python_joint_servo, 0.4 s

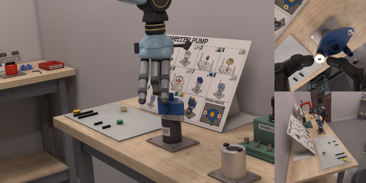R joints 73 75 67 91 106 -68 -50, 670 -410 998, 0 0 -100, -47 -88 0, 27, tips 0 -26 158, 30 123 159, 0 24 160, -30 124 157. Torso joints 679. Base. Camera 226 -1652 1334, 28 93 -24, 95 -31 -8
arm.servo_j([1.278, 1.301, 1.176, 1.586, 1.854, -1.188, -0.878])
arm.gripper.move(0.027)
arm.move_thumb(0.000, -0.026, 0.158)
arm.move_index(0.030, 0.123, 0.159)
arm.move_middle(0.000, 0.024, 0.160)
arm.move_ring(-0.030, 0.124, 0.157)
torso.move(0.679)
base.move(0.000, 0.000, 0.000)

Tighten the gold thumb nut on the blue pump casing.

arm.servo_j([1.281, 1.308, 1.184, 1.586, 1.846, -1.195, -0.999])
arm.move_thumb(0.000, -0.026, 0.157)
arm.move_index(0.030, 0.126, 0.156)
arm.move_ring(-0.030, 0.125, 0.157)
